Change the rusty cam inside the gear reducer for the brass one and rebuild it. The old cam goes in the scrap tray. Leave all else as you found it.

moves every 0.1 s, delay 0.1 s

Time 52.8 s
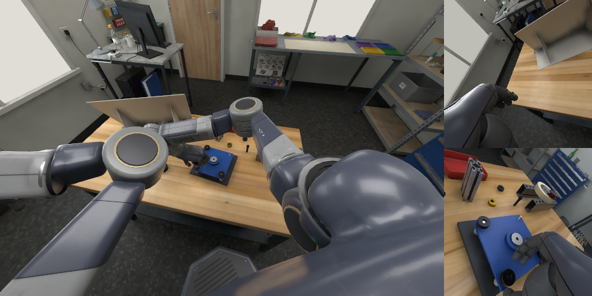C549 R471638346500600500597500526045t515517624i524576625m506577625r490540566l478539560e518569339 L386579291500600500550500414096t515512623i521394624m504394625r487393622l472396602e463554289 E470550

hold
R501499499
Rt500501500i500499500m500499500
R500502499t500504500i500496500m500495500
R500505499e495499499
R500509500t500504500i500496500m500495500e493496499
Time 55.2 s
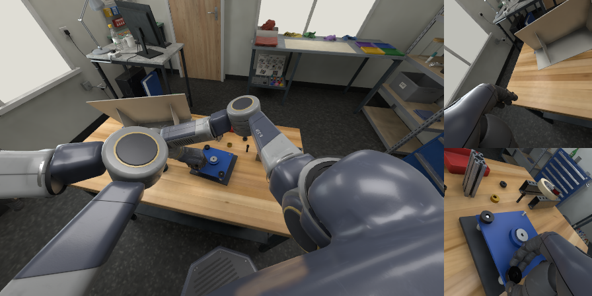C549 R471642347500600500596500527021t515527624i524563625m506563626r490540560l479540554e517568339 L386578291500600500550500414096t515512623i521394624m504394625r487393622l472396602e463553289 E470550

R500499500500473500500l500501498
R500499500500460500500t500514496i499493498m500492497r500501498e512485505
R500500500500451500500t500515496m500491497l500501499
R500499500500446500500t500516495i499492498m500491496r500501499l500501499e525477507
R500499500500445500500
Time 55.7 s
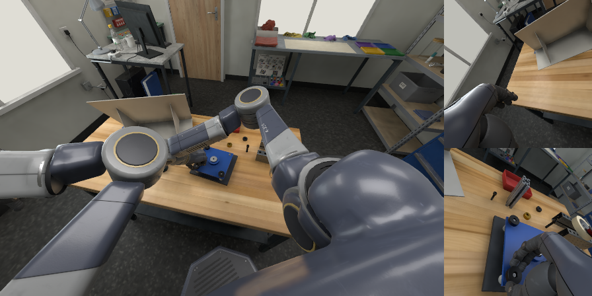C549 R471642347500600500559500581021t515527624i524562625m506563625r490541557l478541552e522562341 L386578292500600500550500414096t515512623i521394624m504394625r487393622l472396602e463553289 E470550

R500500500500445500500t501517495r500501499l500501499e535475504
R500500499500445500500r499501499
R500500499500445500500i499494498e540477498
R500500499500445500500e539474495
R500500499500446500500
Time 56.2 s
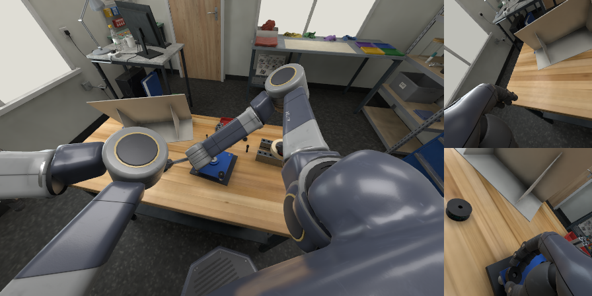C549 R470642347500600500459500591020t516527624i524562625m507562625r490542556l478542551e542549342 L386579292500600500550500414096t515512623i521394624m504394625r487393622l472396602e463553289 E470550

R500500499500448500500e515469491
R501500498499452500500e497467491
R500500499499469501500
hold
R500499500
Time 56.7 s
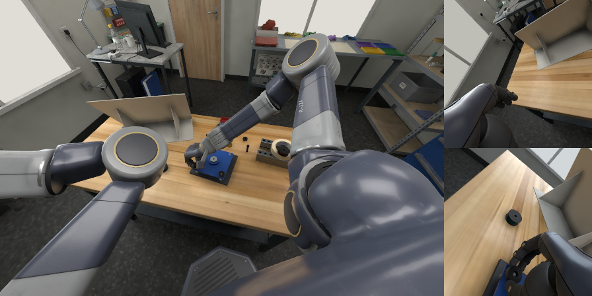C549 R470642346500600500406500535020t516528624i524563625m507563625r489542556l478542551e548534338 L386578292500600500550500414096t515512623i521394624m504394625r487393622l472396602e463553289 E470550

hold
R500500500500500500500
hold
hold
R500500500500502500500t500510498i499495499m499493498
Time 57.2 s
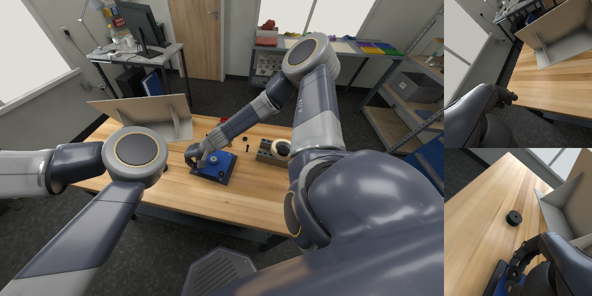C549 R470642347500600500406500535020t516528624i525563625m507563625r489542556l478542551e548533338 L386578292500600500550500414096t515512623i521394624m504394625r487393622l472396602e463553289 E470550

R500500499500504500500t500502500i500499500m500498500
R500500499501512499500t500499500i500501500m500501500
R500500499500522499500t500498500i500503500m500503500
R500500499500535500500t500497500i500504500m500504500e511541507
R500500499501545501500t501497500i500504500m500504500e495542508
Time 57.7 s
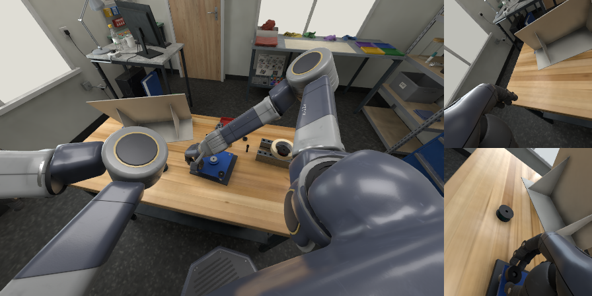C549 R470642347501600500418501558025t516525624i525565625m506565625r489542556l478542551e552540339 L386578292500600500550500414096t515512623i521394624m504394625r487393622l472396602e463553289 E470550

R499499499501550501500t500498500i500504500m500505500r500499502l500499501
R498498499501553500500r501497503e463531507
R499499499501555499500t499500500i499502500r500499506l501498505e452525504
R499500499501555499500r500499504l501499503
R500500498500554500500r500500503l501499506e456526496
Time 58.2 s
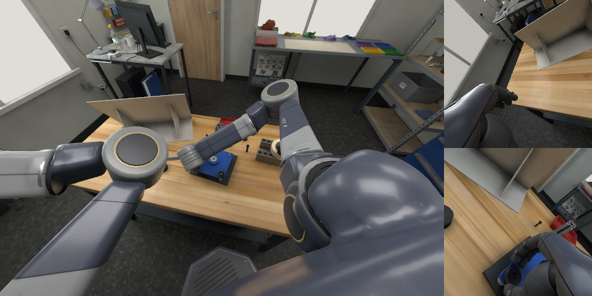C549 R470642347500600500503500600033t516523624i524570625m506571626r490540560l478540554e540559343 L386578292500600500550500414096t515512623i521394624m504394625r487393622l472396602e463553289 E470550

R501500498500554500500r500500502
R500499498500555500500r500500502e466522492
R500500498500553499500r500500502l500500502e469516491
R500500498500536499500r500500502
Rr500500502
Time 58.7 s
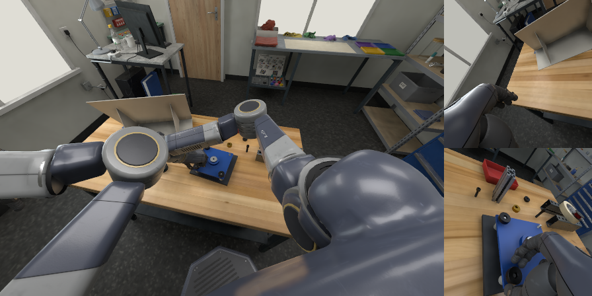C549 R471642347500600500585500552033t515523624i524570625m506571626r490540564l478539559e522571340 L386579291500600500550500414096t515512623i521394624m504394625r487393622l472396602e463553289 E470550

hold
Rr500500501
R500499499501500500500
hold
R500499499500500500500t500505500i500495500m500494500
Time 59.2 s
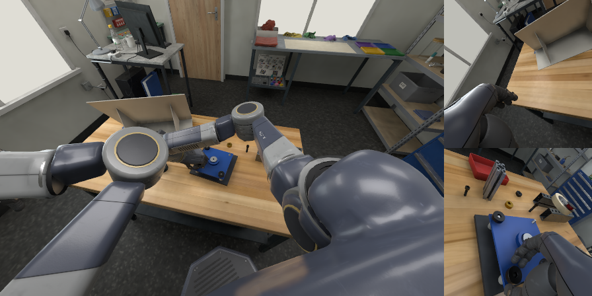C549 R471642347500600501588499547033t515523624i524570625m506571626r490540566l478539559e520573339 L386579291500600500550500414096t515512623i521394624m504394625r487393622l472396602e463553289 E470550

hold
Rt500505500i500495500m500494500
Rt499499500i500495500m500494500
Ri500495500m500499500
R500500500t500502500i500499500m500498499
Rt501511498i499498499m500496498r500500499l501500499
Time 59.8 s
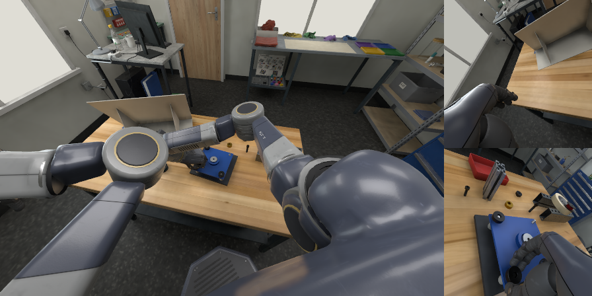C549 R471642347500600500588499547024t515525625i524563626m506564626r490540566l478539559e520573339 L386579291500600500550500414096t515512623i521394624m504394625r487393622l472396602e463553289 E470550

Rt501516496i499496498m500493497r500500497l501500497
R500499499500493500500t501514496e502493502
R500499500500474500500t501514496i499494498m499492497r500500497
R500499500500458500500r500500497l500500498e519482507
R500499500500450500500t501514496m500491497l500500498
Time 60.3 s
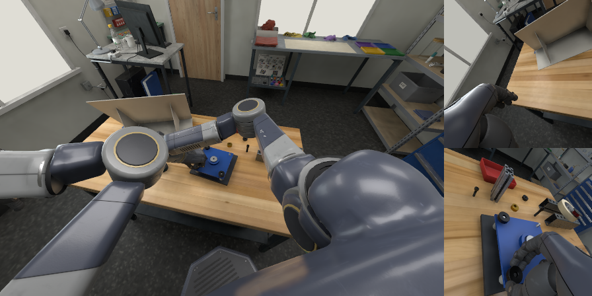C549 R471642347500600500578500562021t516528624i524563625m506564626r490540563l479540557e522570340 L386578292500600500550500414096t515512623i521394624m504394625r487393622l472396602e463553289 E470550

R500499500500447500500t501516496i499493499r500500497l500501498e533478507
R500499500500446500500t501518495i499493498m500491496r500501497l501501498e537475505
R500500500500446500500l500501498e543474503
R500500500500446500500r500501498l500501498e544475499
R500499500500446500500m500492497r500501498l500500498
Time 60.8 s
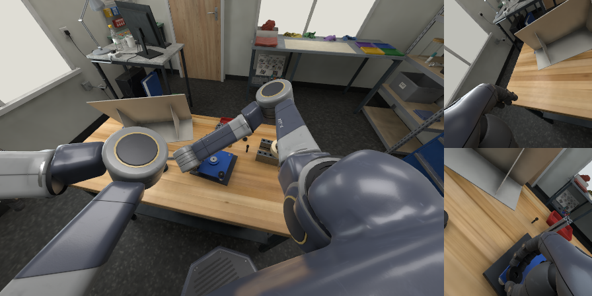C549 R470643347500600500490500599020t516527624i523562625m506563625r490540559l479541553e539558343 L386579292500600500550500414096t515512623i521394624m504394625r487393622l472396602e463553289 E470550

R500499500499447500500e535470493
R500499500500454501500t499519494r500501499l500501499
R500499500500475501500
R500499501500493501500
Rt499517495r499501499
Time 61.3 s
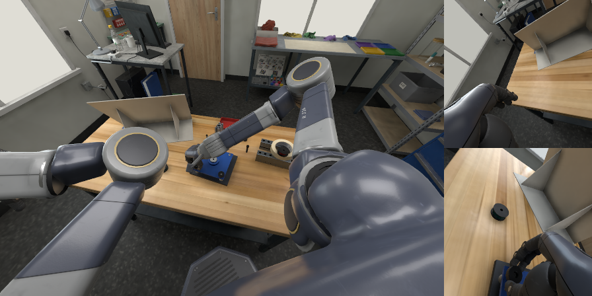C549 R470643346500600501419500559020t517528624i524562625m506563625r490542556l478542551e554545340 L386579292500600500550500414096t515512623i521394624m504394625r487393622l472396602e463553289 E470550

Ri499494498
Rt499511497i499496499m500494498r500501500
R500500501500502500500t500503500i500499500m500499500r501500500
R500500501500505500500t500499500i500501500m500501500
R500500500500513500500t500498500i500502500m500503500r500499500e496508502
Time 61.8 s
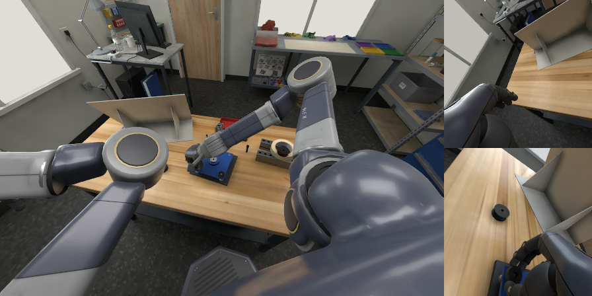C549 R470643347500600501420500560022t517526625i524563625m506564626r491543556l478542551e554545340 L386579292500600500550500414096t515512623i521394624m504394625r487393622l472396602e463553289 E470550

R500500500500523500500t500497500i500504500m500504500
R499500499500535500500t500496500i500505500m500506500r500499501l500499501e483523506
R500499499500544500500t499497500i500505500r500500504l500498503
R500499499500548500500t499499500r500499503l501497504e463524505
R500500499500549500500t499501500r499499506l501499505
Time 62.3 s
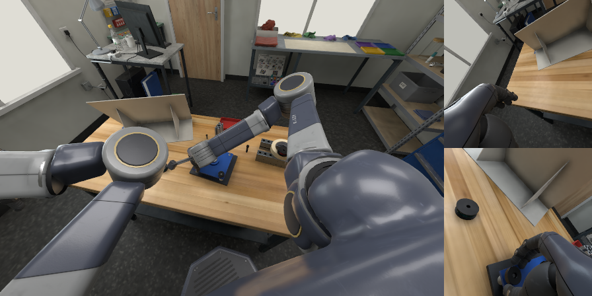C549 R470642347499600500467500594033t516522625i524569625m506570625r491541559l478540553e548554342 L386579292500600500550500414096t515512623i521394624m504394625r487393622l472396602e463553289 E470550

R500500498501549499500i500501500l500500503e458523500
R500500498501549499500r500500504l500500503
R500499498500548499500r500500502e465521495
R500500498500548500500r500500502l500500502
R500499498500548500500r500500502e473519492
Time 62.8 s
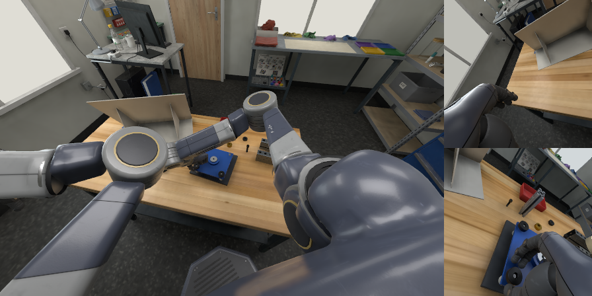C549 R471642347500600500555500583033t516523625i524571625m506570625r490540564l478539558e528566342 L386578292500600500550500414096t515512623i521394624m504394625r487393622l472396602e463553289 E470550

R501500498500542500500
R501500498500523499500l501499501
R501500499500507500500
hold
R500499499
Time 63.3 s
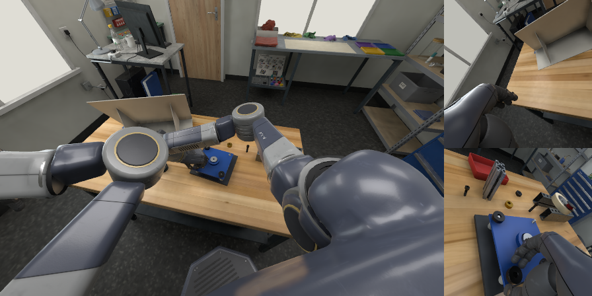C549 R471642347500600500588500547033t516523625i524571625m506570625r490540566l479539560e520573339 L386579291500600500550500414096t515512623i521394624m504394625r487393622l472396602e463553289 E470550

Rt499506500i500496500m500495500
hold
Rt500506500i500496500m500495500
Rt500500499i500496500m500494499
Ri500496500m500499499
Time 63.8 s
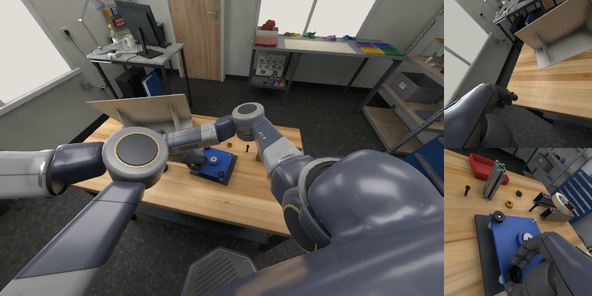C549 R471642347500600500588500547024t515527625i524566625m506565626r490540566l479539560e520573339 L386579292500600500550500414096t515512623i521394624m504394625r487393622l472396602e463553289 E470550

Ri500496500
Ri500495500
Rt500505499i499499499m500497499l500500499
Rt501511498i499497499m500494499r500500497l500500498
Rt501516497i499495498m500492498l501500497
R500499499500494500500t501511497m500494498r500500497
R500499500500476500500r500500497l501501497e508490504
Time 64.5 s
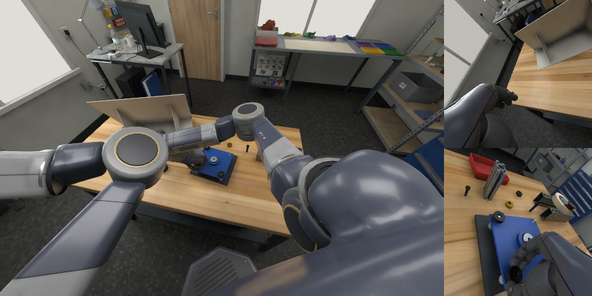C549 R471642347500600500587500548021t515528624i524563625m506564625r490540564l479539558e520573339 L386579291500600500550500414096t515512623i521394624m504394625r487393622l472396602e463553289 E470550

R500500500500459500500r500500497
R501499500500450500500t501511498m500493498r500500497l500500498e526479508
R500499500500447500500t501513497i499495499r500500497l500500498
R500500500500446500500t501516496i499494498m500493497l500500498e536475505
R500500500500446500500t500517495i499494498m500493497r500501497l500501498
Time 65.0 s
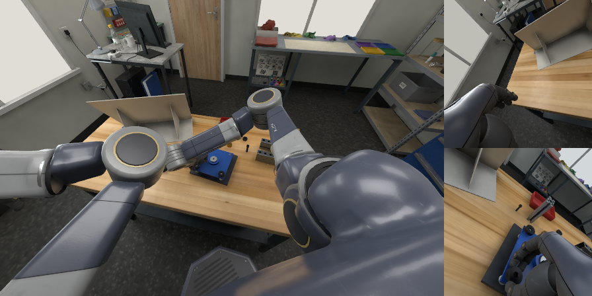C549 R470642347500600500523500597021t516527624i524562625m506563625r490540559l479539554e531564342 L386578292500600500550500414096t515512623i521394624m504394625r487393622l472396602e463553289 E470550

R500500500500446500500l500501498e544475499
R500500499500446500500e542472496
R500500499500447500500r499501499l500501499
R500500500500453500500e521470493
R500499500500473501500
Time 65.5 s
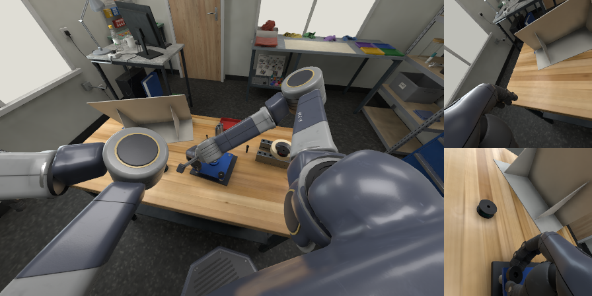C549 R470643346501600500429500570020t516528624i524562625m506564625r490541557l478541551e552550341 L386579292500600500550500414096t515512623i521394624m504394625r487393622l472396602e463554289 E470550

R500499501500492501500r500502499l500501499
hold
Rt499511497i499496499m499495498
Rt499508498i499497499m500496499
R500500501500501500500t500503500i500499500m500499500r500499500
R500500501500504500500t500499500i500501500m501501500
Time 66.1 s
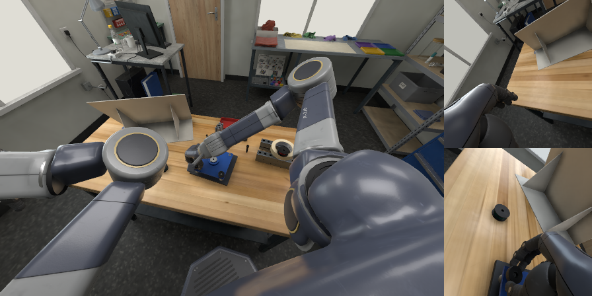C549 R470642347500600501419500559021t516527624i524563625m506564625r490543556l478542550e555545340 L386579292500600500550500414096t515512623i521394624m504394625r487393622l472396602e463553289 E470550

R500500500500512500500t500498500i500502500m500502500
R500500500500522500500t500498500i500504500m500504500e496516504
R500500500500534500500t500498500m500504500
R499499499500544500500t500498500e471527506
R499499498501548500500i500501500
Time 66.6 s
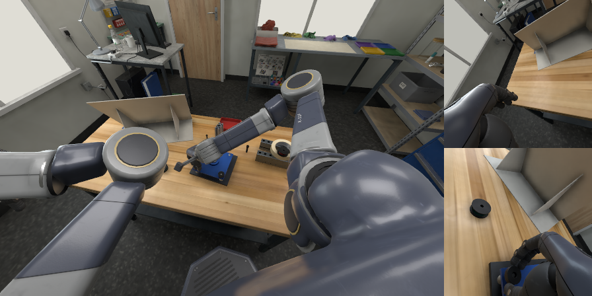C549 R470643347500600500449500586029t516523624i524567625m507568625r490542556l478542550e552552341 L386579292500600500550500414096t515512623i521394624m504394625r487393622l472396602e463553289 E470550

R500499498501548500500e459522503
R500499498500548500500t500501500i500502500m500502500r500499502l500499501
R500500498500549499500i500503500r500497503l501498505e460524497
R501501498500549499500r500499506e463521495
R500500498500548500500t499500500l500499503
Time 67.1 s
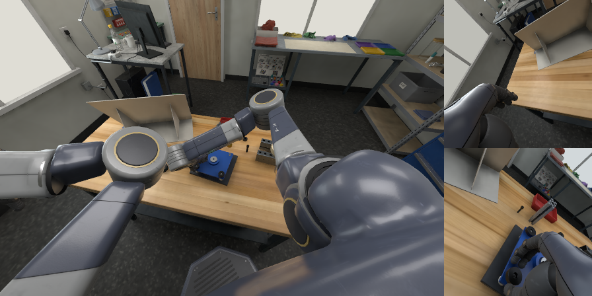C549 R470642347500600500538500593032t516523624i524569625m507570625r490540558l478540553e533565342 L386578292500600500550500414096t515512623i521394624m504394625r487393622l472396602e463553289 E470550

R500499498500548500500r500499503l501498503
R501500498500543499500r500500502l501499503e477510493
R500500498500525499500r500500502
R499499499500508500500r500500502
Rr500500502l500500502
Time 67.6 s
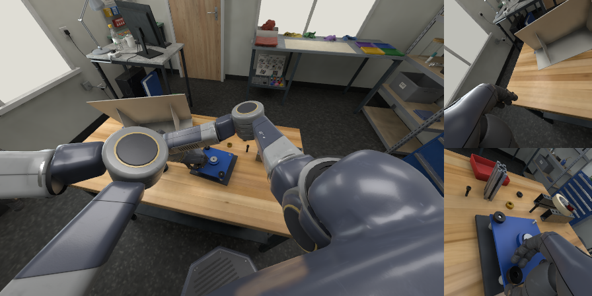C549 R471642347500600500588499548032t515523624i524570625m507570625r490540564l479539558e520572339 L386578291500600500550500414096t515512623i521394624m504394625r487393622l472396602e463553289 E470550

Rr500500502
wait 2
R500499500
hold
R501499500
hold
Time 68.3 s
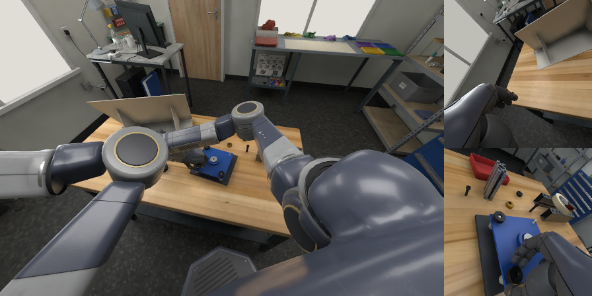C549 R471642347500600500588500548032t515523624i524570625m507570625r490540566l479539560e520572339 L386578291500600500550500414096t515512623i521394624m504394625r487393622l472396602e463553289 E470550

hold
Rt500501500
Rt500505500i500496500m500495500
hold
Rt500505500i500496500m500495500
Rt500499500i500496500m500495500
Ri500496500m500498500
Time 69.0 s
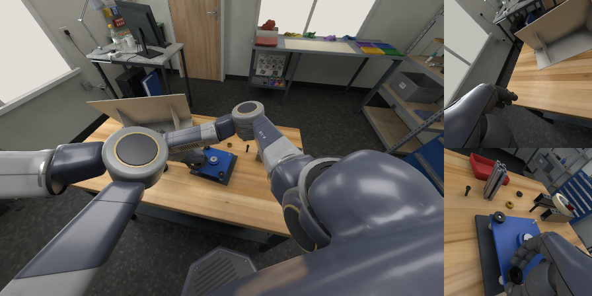C549 R471642347500600500588500548025t515526625i524566625m507566625r490540566l479539560e520572339 L386578291500600500550500414096t515512623i521394624m504394625r487393622l472396602e463553289 E470550

Ri500496500m499500500
Ri500496500
Ri500495500m500501500
Rt500503500i499500500m500499500
Rt500508499i499498499m500496499r500500499l500501499
Rt500509498i499497498r500500497l501500497
Rt501509498i499496498m500496498l501500497
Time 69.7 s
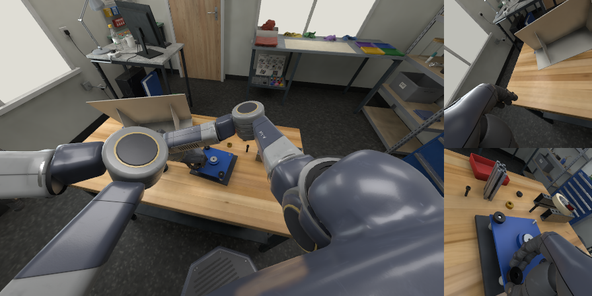C549 R471642347500600500588500548022t515526625i524562625m506564625r490540565l479539559e520572339 L386578291500600500550500414096t515512623i521394624m504394625r487393622l472396602e463553289 E470550

R500499499500488500500t501510498i499495499m500495498r500500497l501500497
R500499499500469500500t501511497i499494498m500494497r500500497l500500497e512488505
R500499500501455500500t500511497m500494498r500500497
R500499500500448500500i499494498r500500497l500500498e529477508
R501499500500446500500t499513496r500500497l500501498
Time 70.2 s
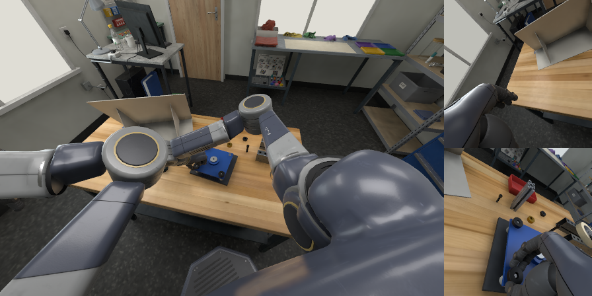C549 R470642347500600500553500585020t516527624i524561625m506564625r490540560l479539554e525568341 L386578291500600500550500414096t515512623i521394624m504394625r487393622l472396602e463553289 E470550

R501499500500446500500t500515496i499494498m500494498l500501498e538475504
R501499500500446500500t500517495i499493498r500501498
R501499500500446500500m500494497l500501499e545473498
R501499500500446500500t499517495l500501499
R501500500500447500500r499501499e528468492
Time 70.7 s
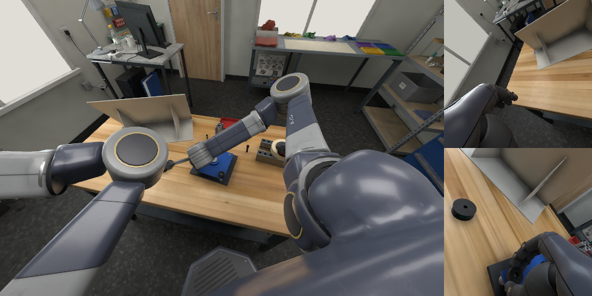C549 R470643347501600500454500589020t516527624i524561625m506563625r491541557l479541552e546555342 L386579292500600500550500414096t515512623i521394624m504394625r487393622l472396602e463554289 E470550

R501499501500460501500
R501499502500482501500
R501499502500496500500t498516496m499493498r500502499l500501499
hold
hold
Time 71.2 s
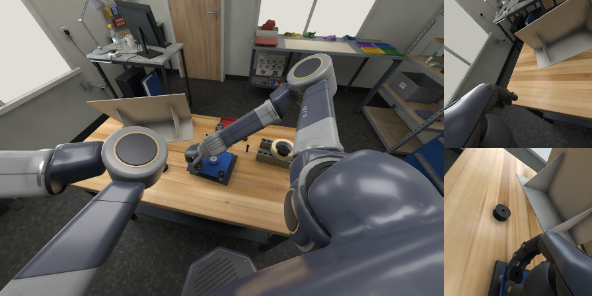C549 R470642346501600500418500558020t516528624i524561625m506564625r490542556l478542551e554543340 L386578292500600500550500414096t515512623i521394624m504394625r487393622l472396602e463553289 E470550

R501499503500502501500t499508498i499496499m500496499
R501500503500505501500t500500499i500499500m501500500r500499500l500499501
R501500503500512500500t500498500i500501500m501501500
R501500502500521500500t500498500i500503500m500503500
R500499501500534500500t500497500i500504500m500504500e486522506
